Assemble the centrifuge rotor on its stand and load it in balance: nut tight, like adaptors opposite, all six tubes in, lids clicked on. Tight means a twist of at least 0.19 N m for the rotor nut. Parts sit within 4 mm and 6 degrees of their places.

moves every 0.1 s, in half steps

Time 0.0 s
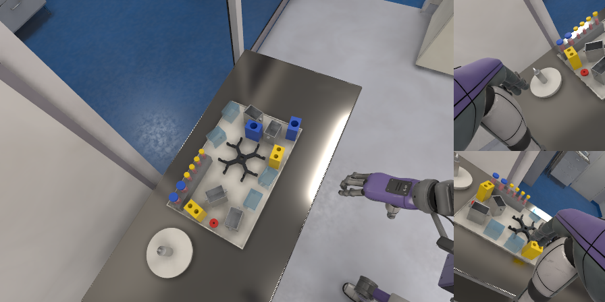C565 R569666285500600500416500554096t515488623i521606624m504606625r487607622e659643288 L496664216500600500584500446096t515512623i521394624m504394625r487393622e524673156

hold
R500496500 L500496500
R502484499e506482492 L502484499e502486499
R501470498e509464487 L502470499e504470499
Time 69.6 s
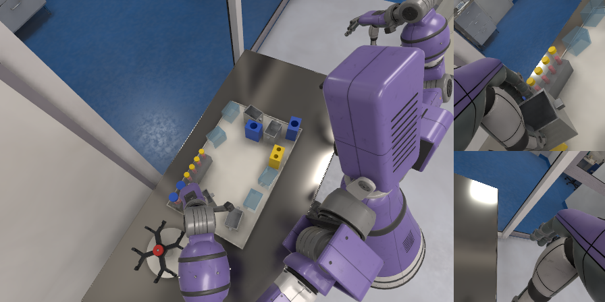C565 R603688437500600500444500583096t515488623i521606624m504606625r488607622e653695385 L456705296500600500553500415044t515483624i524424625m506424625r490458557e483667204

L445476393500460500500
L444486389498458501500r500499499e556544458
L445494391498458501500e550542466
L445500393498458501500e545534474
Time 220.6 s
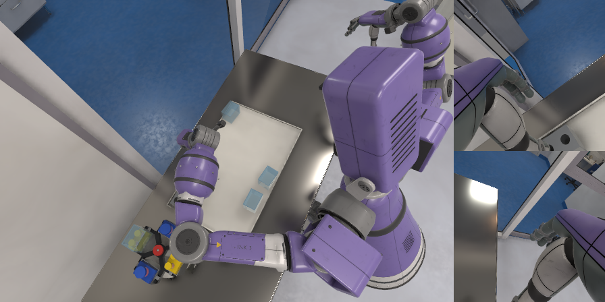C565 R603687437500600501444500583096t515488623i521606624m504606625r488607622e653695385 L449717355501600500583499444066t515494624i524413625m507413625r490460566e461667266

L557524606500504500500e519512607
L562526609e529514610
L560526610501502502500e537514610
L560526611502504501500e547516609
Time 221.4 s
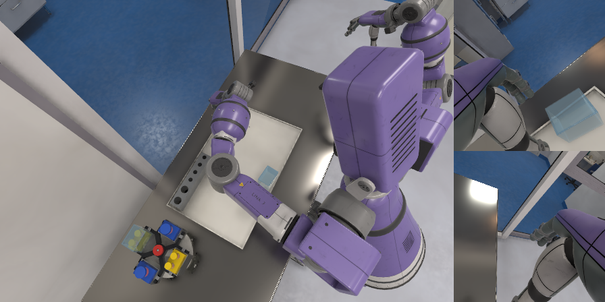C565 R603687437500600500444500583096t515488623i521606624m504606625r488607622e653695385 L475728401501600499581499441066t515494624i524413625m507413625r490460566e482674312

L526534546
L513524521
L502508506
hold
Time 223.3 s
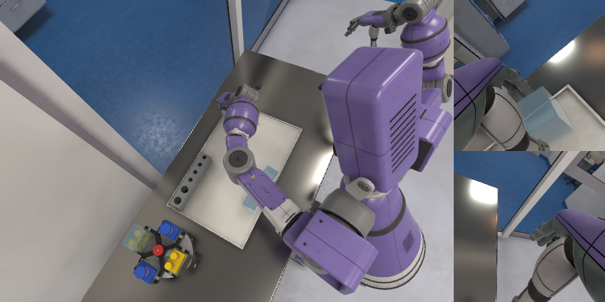C565 R603687437500600500444500583096t515488623i521606624m504606625r488607622e653695385 L479743408500600500581500441066t515494624i524413625m507413625r490460566e491684319

hold
hold
Lt500497500i500504500m499503500
Lt500495500i500506500m499505500
Lt500495500m500505500
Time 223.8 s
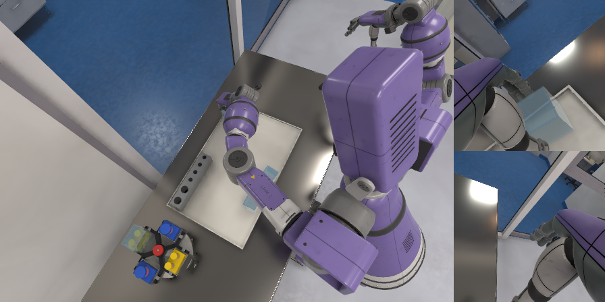C565 R603687437500600500444500583096t515488623i521606624m504606625r488607622e653695385 L478743408500600500581500441062t515492624i524415625m506414625r490460566e491684319

Lt500495500i500505500m500505500
Lt500496500i500505500m500505500
Lt500496500i500505500m500505500
Lt500496500i500505500m500505500
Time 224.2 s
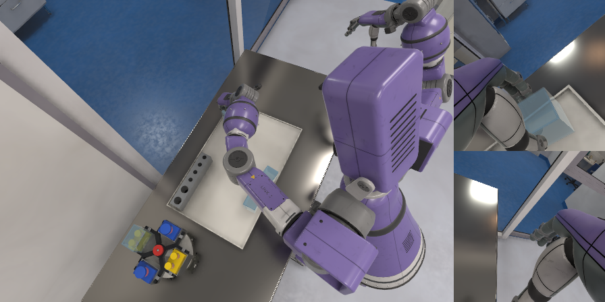C565 R603687437500600500444500583096t515488623i521606624m504606625r488607622e653695385 L478743408500600500581500441050t515487624i524422625m506421626r490460566e491684319

Lt500496500i500505500m500505500
Lt500499500i500500501m500501500
Lt500488498i499504499m500505498r500500499
Lt501477496i499509498m500509497r500500497
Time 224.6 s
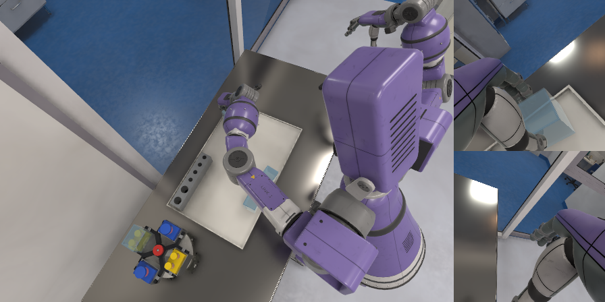C565 R603687437500600500444500583096t515488623i521606624m504606625r488607622e653695385 L478743408500600500581500441045t515485624i523424625m506424625r490460565e491684319

Lt502470493i499514497m500513496
Lt502472494r500500497
L500496500t502471493i499516497m499515496r500500497
L498472494
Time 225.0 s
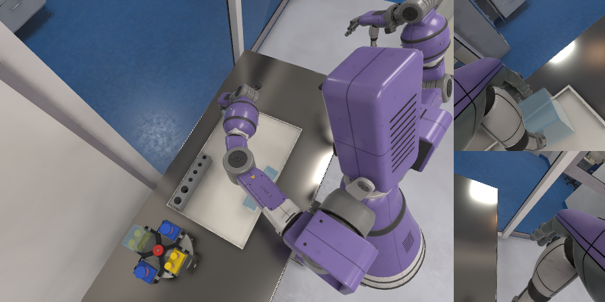C565 R603688437500600500444500583096t515488623i521606624m504606625r488607622e653695385 L478742408500600500581500441044t515484624i524425625m506424625r490460561e491684319

L495446483t503471493i498515497r500500497
L487438456
L480444425500498500500r500499497e430468433
L470450400e422470413
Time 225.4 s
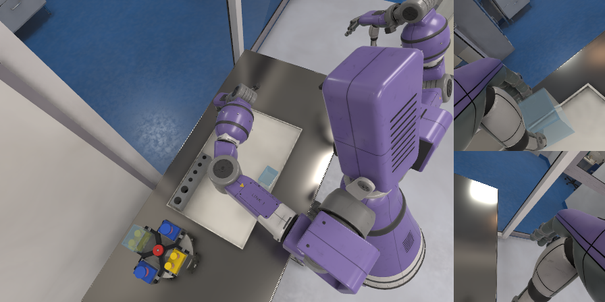C565 R603687437500600500444500583096t515488623i521606624m504606625r488607622e653695385 L475730397499600501581501442044t515484624i523425625m506425625r490459558e481678310

L466454387499498498500e426474399
L464458386r500499498e436478398
L463458388498498499500e448476396
L464462387498496499500e459480395
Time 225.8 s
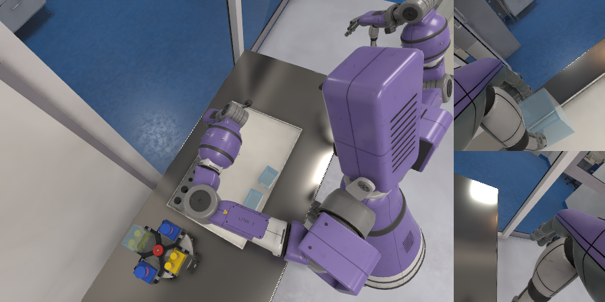C565 R603688437500600500444500583096t515488623i521606624m504606625r488607622e653695385 L468722375500600501582501443044t515484624i523425625m506425625r490458556e466673288

L468462386e468480393
L471466381498496499500e475482387
L468460378e483480380
L468460378498496499500e493482379
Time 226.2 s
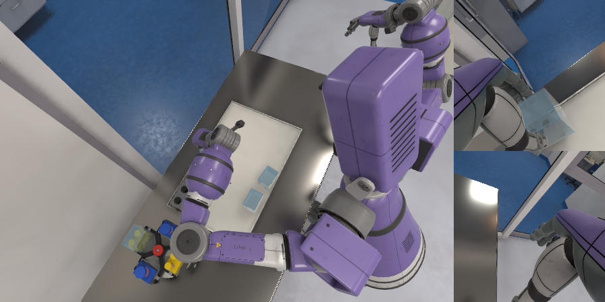C565 R603688437500600500444500583096t515488623i521606624m504606625r488607622e653695385 L461713347500600501583501445044t515484624i523425625m506425625r490458556e461669263

L469458380e505484377
L467458382498496499500e515482376
L466460385
L467462382499496498500
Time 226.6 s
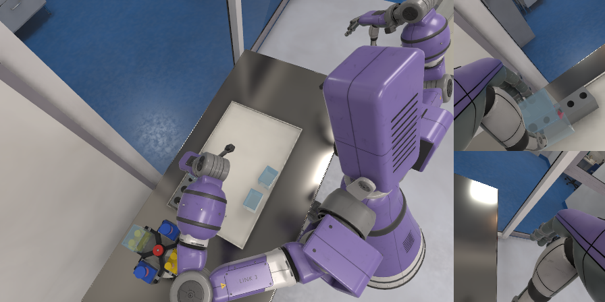C565 R603688437500600500444500583096t515488623i521606624m504606625r488607622e653695385 L454704322500600500585500447044t516484624i523425625m506425625r490458556e464666237

L470462384500496500500
L470462384t501470492r500499500
L469462380498496499500
L468464378
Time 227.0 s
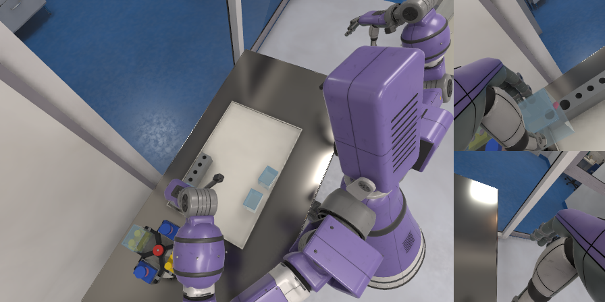C565 R603687437500600500444500583096t515488623i521606624m504606625r488607622e653695385 L447696297500600500586500449044t515484624i523425625m506425625r490457556e475666214

L465468377500496500500
L464478377
L463488375498498501500e574514434
L465496377498496499500e571518445
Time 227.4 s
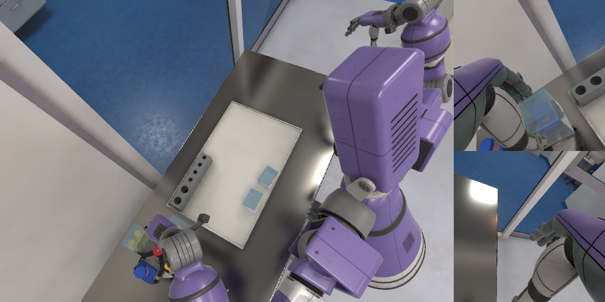C565 R603688437500600500444500583096t515488623i521606624m504606625r488607622e653695385 L439692270500600500587500451044t515484624i523425625m506425625r490457556e491668196

L470502384e566518455
L475506407e551514468
L481510437
L488506468
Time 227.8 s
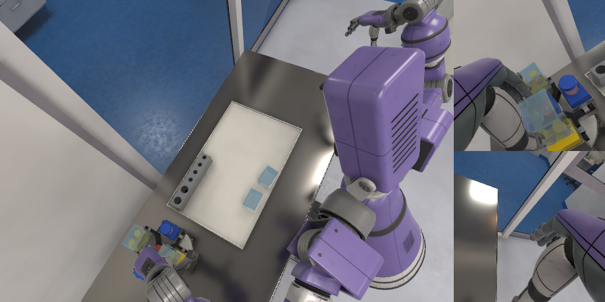C565 R603687437500600500444500583096t515488623i521606624m504606625r488607622e653695385 L435693254500600500587500451044t515484624i523425625m506425625r490457556e502671189

L497502488498498501500
hold
L501500502
hold
hold
